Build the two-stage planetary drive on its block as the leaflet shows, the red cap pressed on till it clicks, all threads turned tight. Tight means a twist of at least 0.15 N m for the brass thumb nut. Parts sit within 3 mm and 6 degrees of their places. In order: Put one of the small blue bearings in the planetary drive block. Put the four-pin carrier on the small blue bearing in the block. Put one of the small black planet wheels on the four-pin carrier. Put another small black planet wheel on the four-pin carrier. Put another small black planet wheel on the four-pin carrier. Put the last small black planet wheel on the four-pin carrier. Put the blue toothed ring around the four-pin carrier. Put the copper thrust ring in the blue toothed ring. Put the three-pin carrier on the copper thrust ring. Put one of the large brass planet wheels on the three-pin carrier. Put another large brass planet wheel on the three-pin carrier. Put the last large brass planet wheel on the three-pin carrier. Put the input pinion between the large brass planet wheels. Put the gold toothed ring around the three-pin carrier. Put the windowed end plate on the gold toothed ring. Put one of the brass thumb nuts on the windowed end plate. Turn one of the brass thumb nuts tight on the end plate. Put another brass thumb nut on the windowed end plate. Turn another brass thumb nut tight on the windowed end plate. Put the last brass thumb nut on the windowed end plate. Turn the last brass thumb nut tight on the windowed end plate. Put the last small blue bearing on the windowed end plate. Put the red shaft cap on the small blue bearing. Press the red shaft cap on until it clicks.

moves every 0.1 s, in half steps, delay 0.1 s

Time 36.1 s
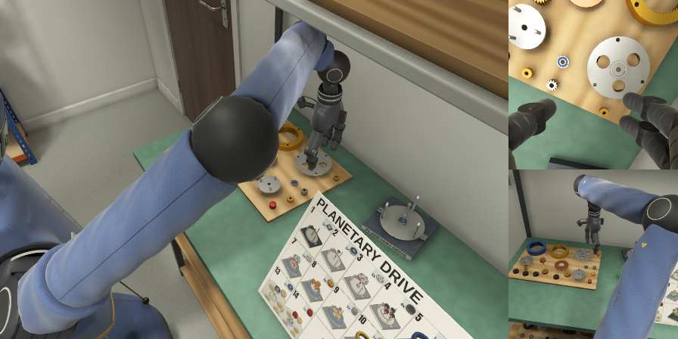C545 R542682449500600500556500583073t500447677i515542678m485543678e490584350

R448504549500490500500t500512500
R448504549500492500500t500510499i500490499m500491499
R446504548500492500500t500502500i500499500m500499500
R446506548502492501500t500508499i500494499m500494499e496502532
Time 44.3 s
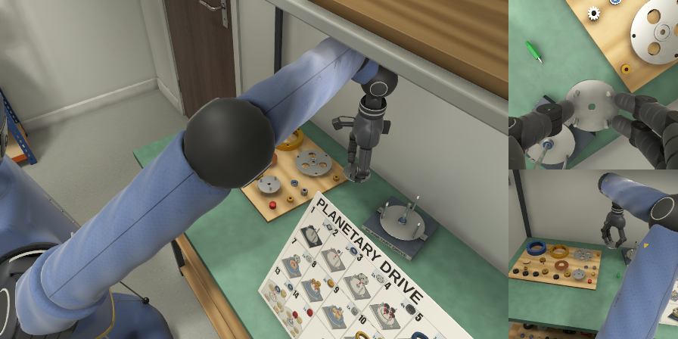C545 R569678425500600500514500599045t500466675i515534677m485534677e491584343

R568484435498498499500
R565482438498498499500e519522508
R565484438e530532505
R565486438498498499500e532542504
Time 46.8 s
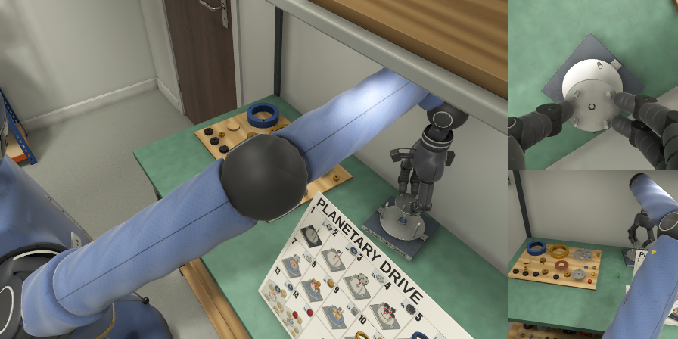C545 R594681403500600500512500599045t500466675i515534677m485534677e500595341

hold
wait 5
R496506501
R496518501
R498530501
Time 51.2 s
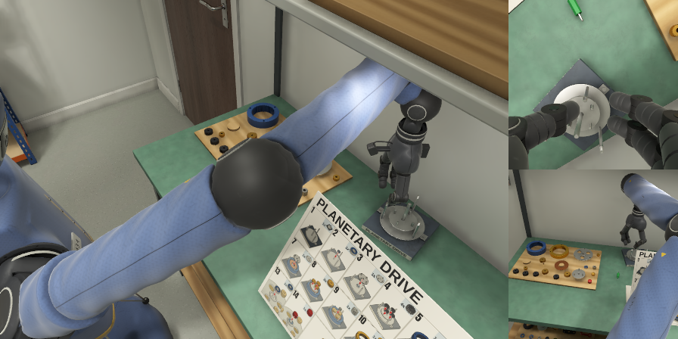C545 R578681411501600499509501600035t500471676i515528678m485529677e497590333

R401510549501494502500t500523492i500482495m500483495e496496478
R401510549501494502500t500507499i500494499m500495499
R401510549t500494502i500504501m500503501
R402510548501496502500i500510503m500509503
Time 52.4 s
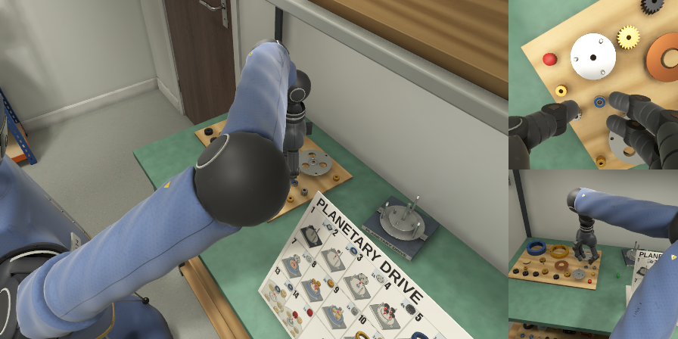C545 R517689441501600500497500600033t500471676i515527678m485527678e494586334

R403510550e502502534
R404510548501496502500e501502538
R404510548501494502500e500502542
R409510545e500504542
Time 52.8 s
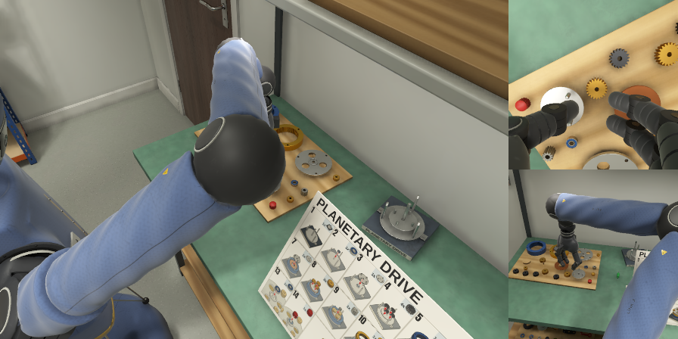C545 R497692451501600500494500600033t500471676i515527678m485527678e492585342

R429508535499496502500
R453504523
R478500512
R491498503502500501500
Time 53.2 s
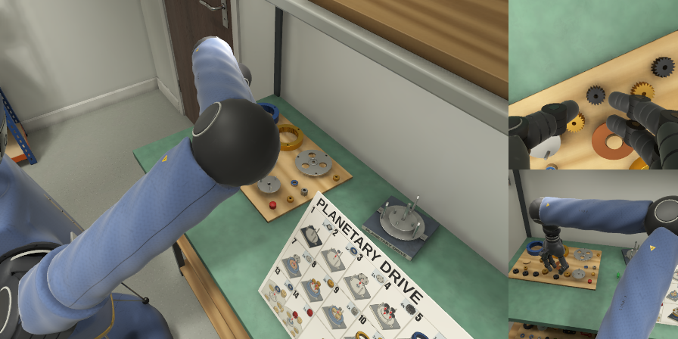C545 R487693456500600499492501600033t500471676i515527678m485527678e492585348

hold
hold
R498510501500508500500
R498522499500514500500
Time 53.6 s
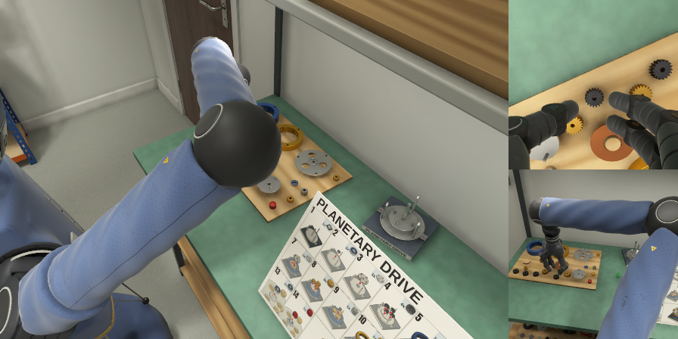C545 R486694456500600500494500600033t500471676i515527678m485527678e493586347

R498538499500514500500
R496546499500508500500e521524506
R498540499
R498524499
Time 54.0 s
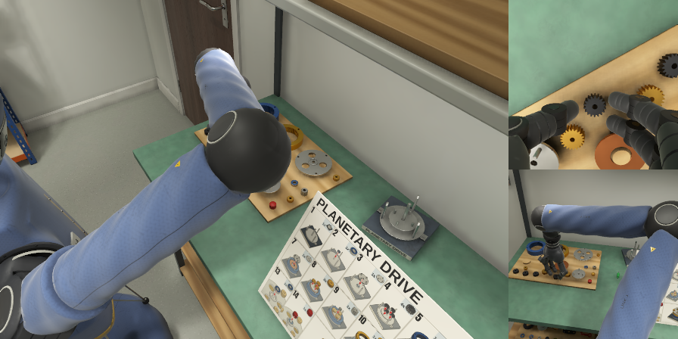C545 R487703456500600500500500600033t500471676i515527678m485527678e496590349

R498510501
R496504501
hold
Rt500500501
Rt500503501i500497501m500497501
R498500501t500504500i500496500m500496500
R498498501t500505500i500495500m500495500
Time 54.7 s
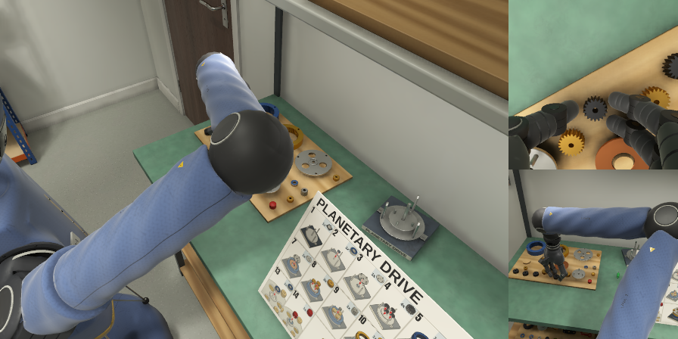C545 R487703456500600500500500600032t500472677i515527678m485527678e497591349

Rt500506500i500494500m500494500
R496498499t500505500i500495500m500495500
Rt500505500i500495500m500495500
Rt500506500i500495500m500495500
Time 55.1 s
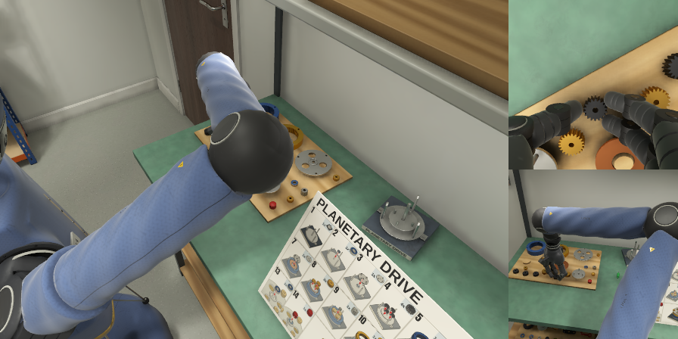C545 R486703456500600500500500600021t500477677i515521678m485520678e497591349

Rt500506500i500495500m500495500
Rt500501500i500499500m500499500
Rt500506497i500496498m500496498
Rt500511495i500493497m500492497
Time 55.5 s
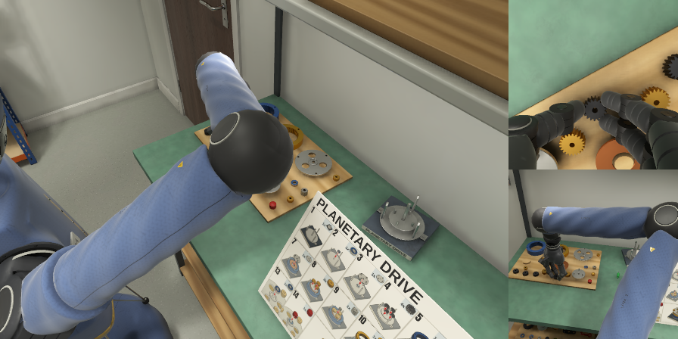C545 R486703456500600500500500600017t500478677i515518678m485518679e497591349

Rt500515494i500490496m500489496
hold
Ri500490496
hold
Rm500489496
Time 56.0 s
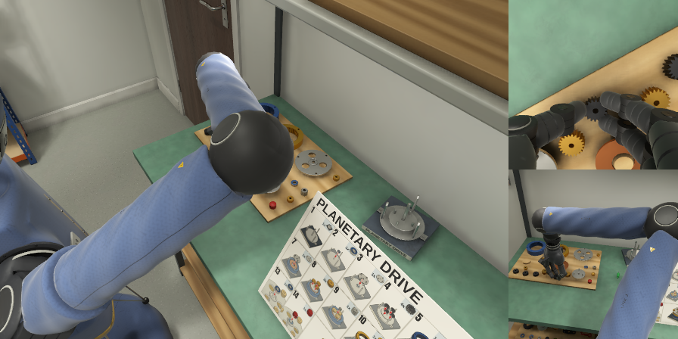C545 R486703456500600500500500600014t500480676i515517678m485517678e497591349

hold
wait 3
R500496500
R500490500
R498482501
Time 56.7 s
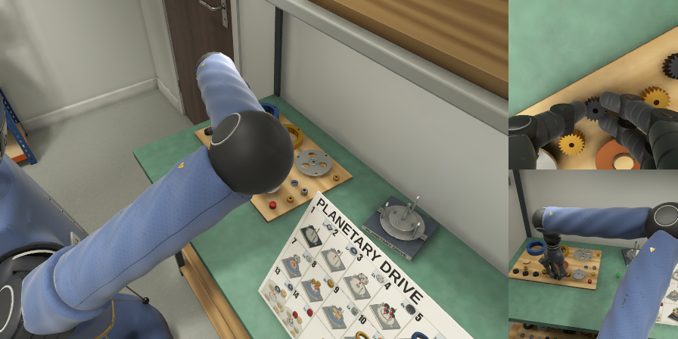C545 R487703456500600500500500600014t500480676i515517678m485517678e497591349

R498472499
R510456495500498500500
R527446487500496500500e482478478
R558454476500490500500e487482469
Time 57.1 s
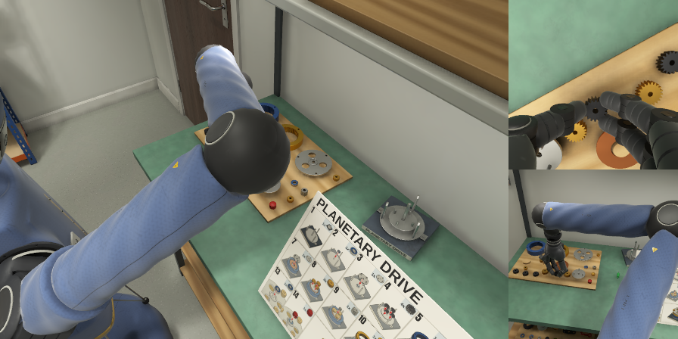C545 R489695454500600500499500600014t500480676i515517678m485517678e494587345

R582470464500484500500e497492461
R597482456500482500500e503500461
R599484455499482498500e502502467
R597484456499482498500e500502473
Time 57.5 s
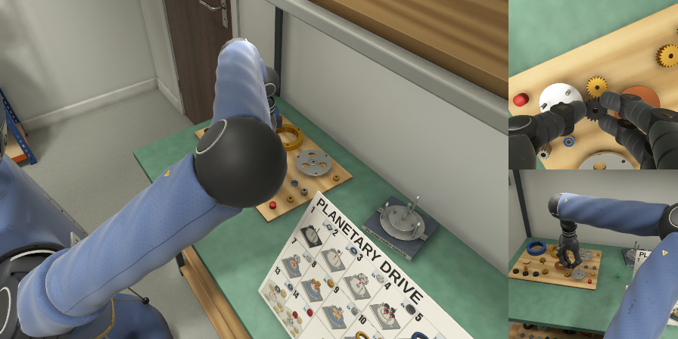C545 R509691446499600500487499599014t500480676i515517678m485517678e493586337

R597482456499482498500e501500477
R597482456499482498500e499498481
R597482456499480498500e500500485
R597484456499480498500e500500492
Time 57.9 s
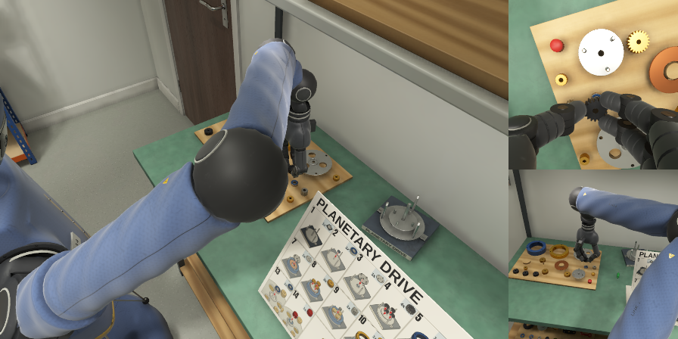C545 R529687437499600500473499596014t500480676i515517677m485517678e493586332

R599484457499482498500e501500498
R599482457499482498500e501502504
R597482456499482498500e501504509
R597482456499482498500e504504516
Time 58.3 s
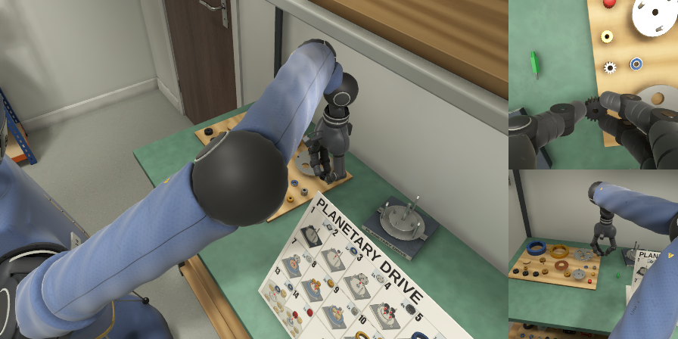C545 R551685427499600500460499592014t500480676i515517677m485517678e493586332

R596482458499482498500e504504522
R596482458499482498500e506506529
R599482457499482498500e507510538
R599484457499480498500e508512542
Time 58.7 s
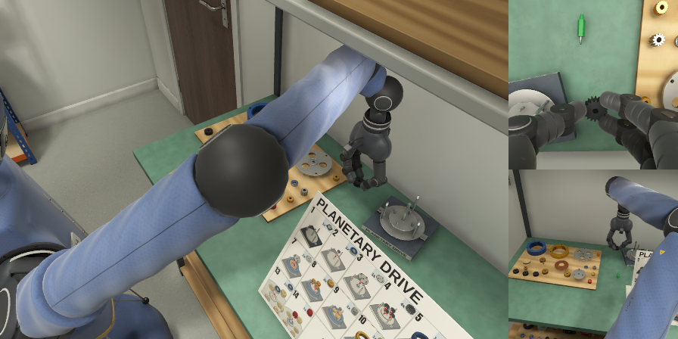C545 R572681418499600500448499586014t500480676i515517677m485517678e494586337

R596484458499480498500e518524545
R594482458499482498500e532542545
R589484460499484498500e541558550
R570488469499486498500e539556545
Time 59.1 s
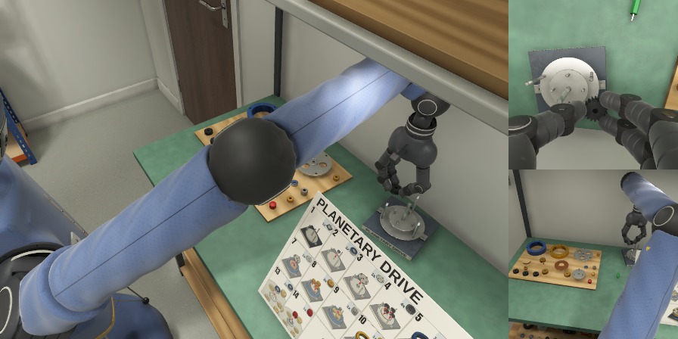C545 R592679409499600501437499578014t500480676i515517677m485517678e499593346

R546492480499490498500e526544533
R519492491
hold
hold
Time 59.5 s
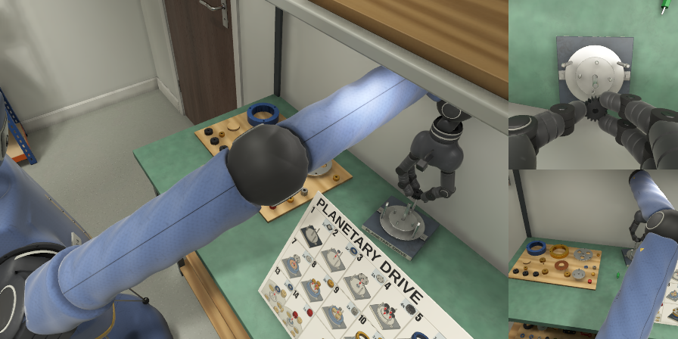C545 R599678406500600501434499575014t500480676i515517677m485517678e502598350

R498498501499500498500
hold
hold
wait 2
R496496501
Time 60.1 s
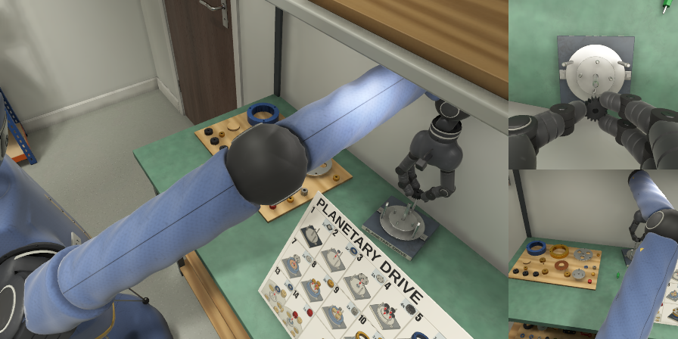C545 R599678406501600500434500575014t500480676i515517677m485517678e501597350

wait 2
R500510500
R502526499499498502500
R501542498i500491497m500488495
R498548501
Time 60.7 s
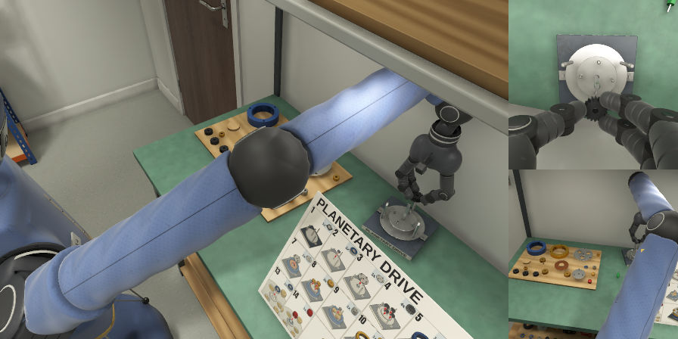C545 R600683406499600500433500574014t500480676i515517678m485517678e503600349

R496544499501500498500
R496536499
R496520501
hold
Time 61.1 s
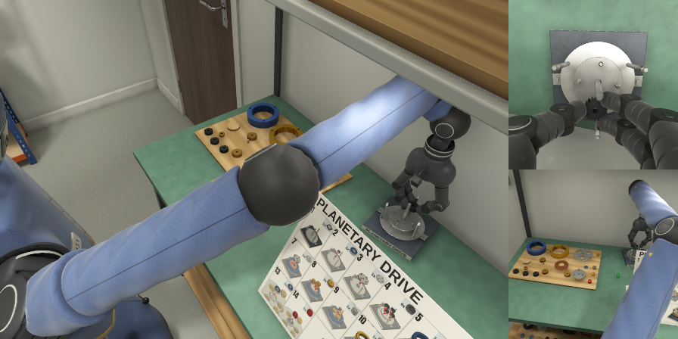C545 R599692406500600500433500574014t500480676i515517678m485517678e506603344

hold
hold
hold
hold
R498506499
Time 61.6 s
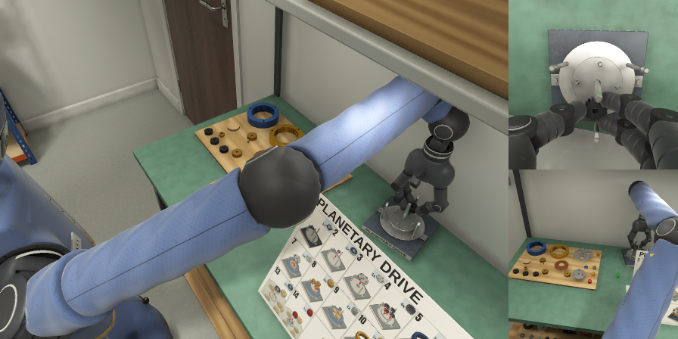C545 R599691406500600500433500574014t500480676i515517678m485517678e506603343

R498516499
R496518501
R494512505
R494508505
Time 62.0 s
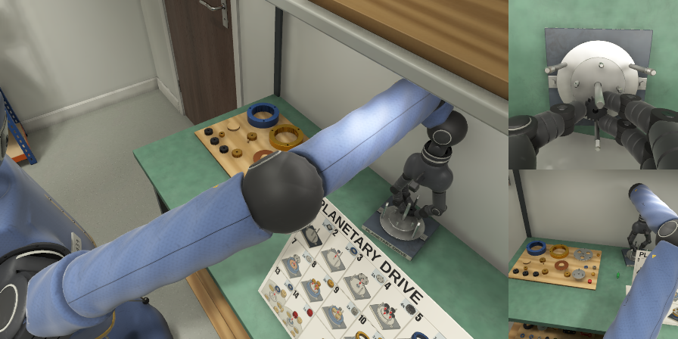C545 R599695406500600500433500574014t500480676i515517678m485517678e507604342

R495508503
hold
hold
hold
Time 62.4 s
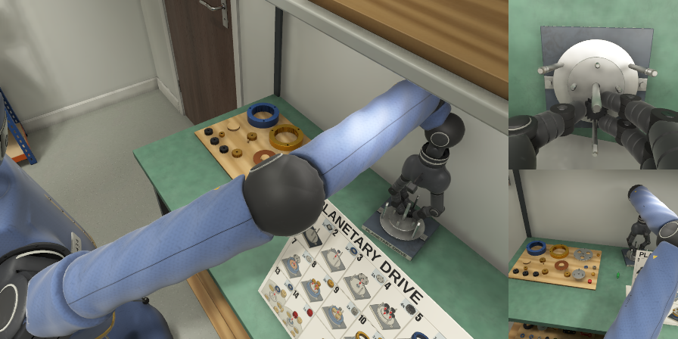C545 R599696406500600500433500574014t500480676i515517677m485517678e508605341

Rt500510497i500493498m500491497
R496496499t500503499i500498499m500497499
Rt500499500i500501500m500501500
R498494501t500499500i500502500m500502500
R498478501
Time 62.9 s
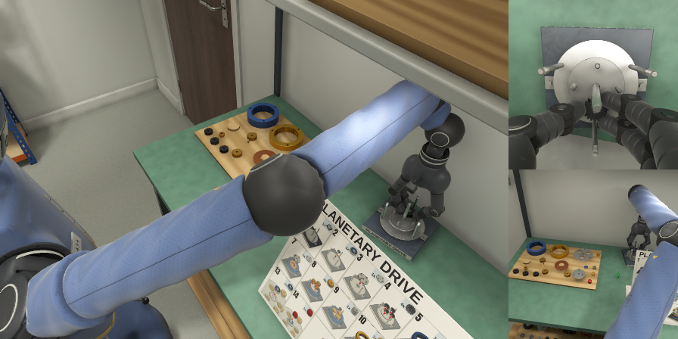C545 R599696406500600500433500574017t500479677i515518678m485518678e507605342

R498458501
R496436501
R496426501i500501500m500501500e478476546
R496434501e481480549
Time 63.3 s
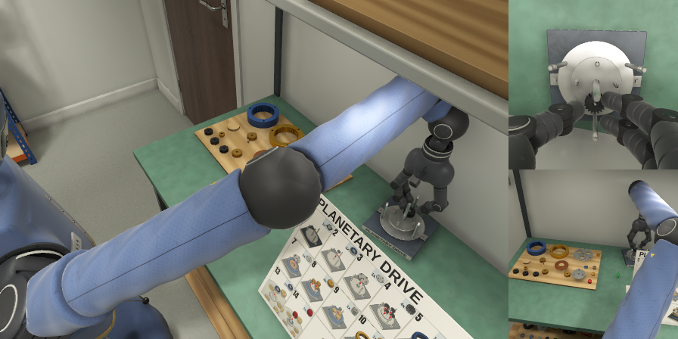C545 R599687406500600500433500574018t500479677i515519678m485519678e504600346

R498448501e490494539
R498472499i500501500m500501500
R498490499t500499500
hold
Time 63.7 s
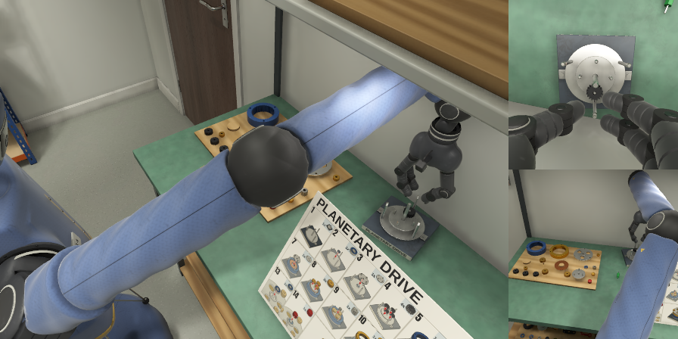C545 R599679406500600500433500574019t500479677i515520678m485520678e502598350

hold
R491484502t500496500i500504500m500504500
R486474506501502498500t500493500i500507500m500507500
R465478519500508500500e492488500
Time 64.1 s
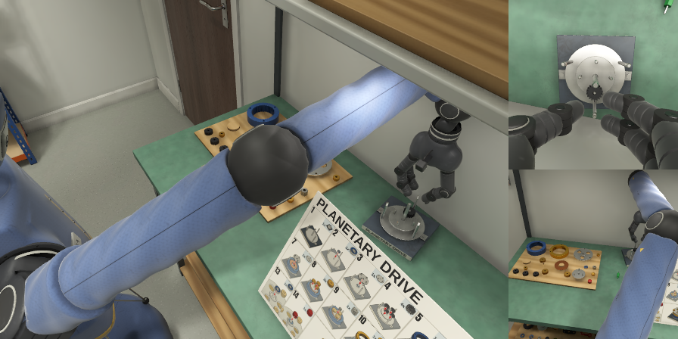C545 R599677406500600500433500574023t500476677i515522678m485522678e501597350

R443494531499514502500e487480488
R421506545499520502500e483476474
R411508552500522500500e485480466
R407508553500524500500e483480472
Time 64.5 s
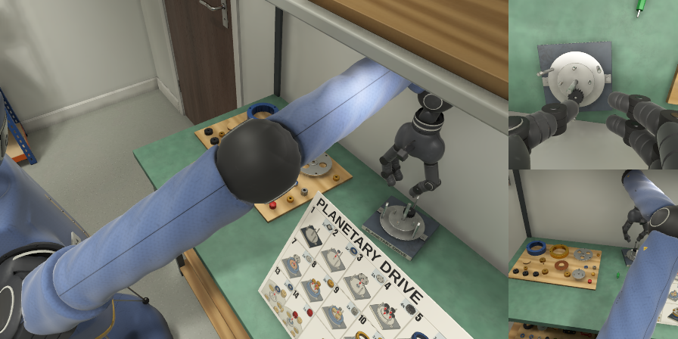C545 R586677414500600499442500582033t500471677i515527678m485527678e497591344

R405510553502524501500e486482477
R404510554502524501500e494492479
R407510553502522501500e503502482
R407510553501522502500e507506490
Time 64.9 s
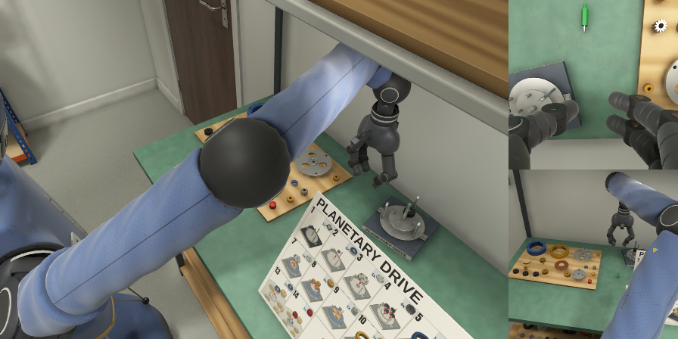C545 R567679425501600499457501590034t500471677i515527678m485527678e494587339

R407510553501524502500e496496499
R404510554501524502500e488488507
R404510554502522501500e491492508
R407510553502522501500e503504509
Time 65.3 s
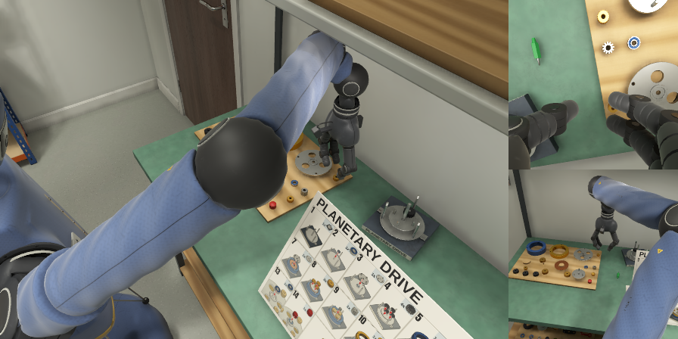C545 R547682436501600499473501596034t500471677i515527678m485527678e492585339

R407512551501524502500e509510513
R407512553501524502500e509510517
R406510555501524502500e508510523
R406508555501522502500e502506528
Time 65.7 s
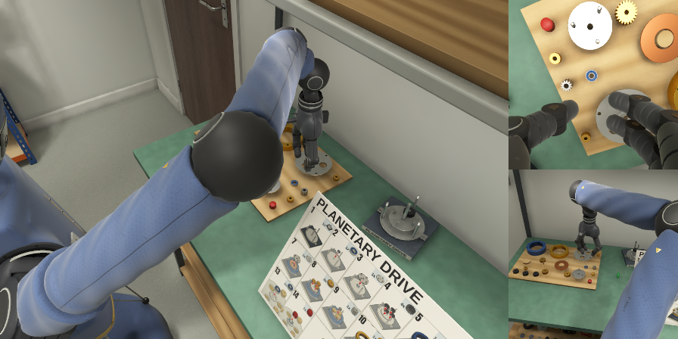C545 R528685447501600500490500599034t500471677i515527678m485527678e492585343

R407510553501522502500e486488533
R405510553502524501500e483486537
R405510553502524501500e493498538
R407512553501524502500
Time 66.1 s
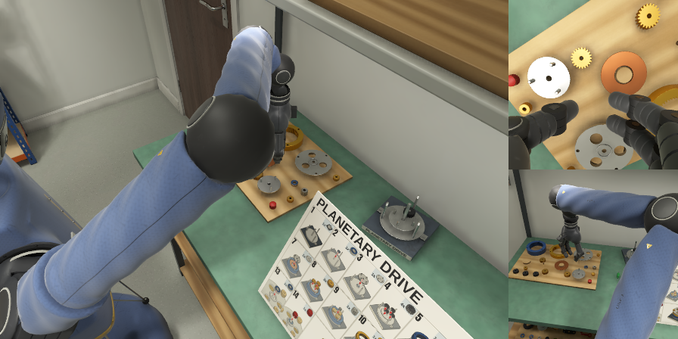C545 R508688458501600500507500600034t500471677i515527678m485527678e489583350

R407512553501522502500
R407510553499522502500e499512550
R407510553500522500500e496508553
R407510553502524501500e496510553
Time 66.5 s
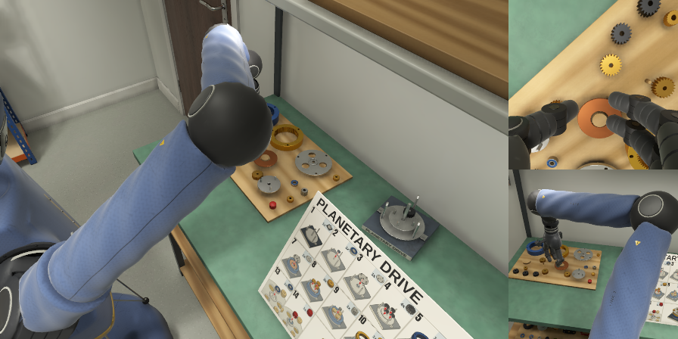C545 R489690469500600499524500597034t500471677i515527678m485527678e488584361

R412510549502522501500e497512551
R432508538499516502500e497512543
R453504525499510502500e500510529
R475500513501506502500e502508513
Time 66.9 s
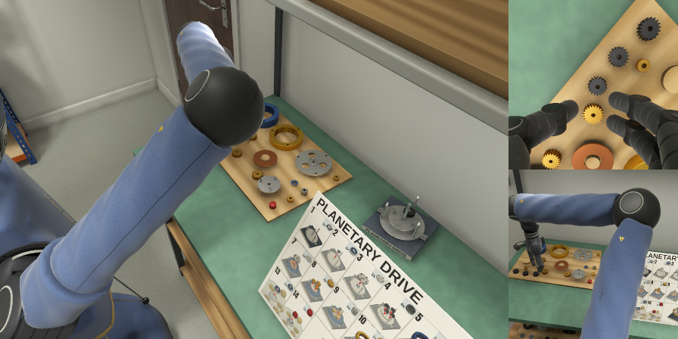C545 R473693478501600499537500593034t500471677i515527678m485527678e486586370

hold
hold
hold
hold
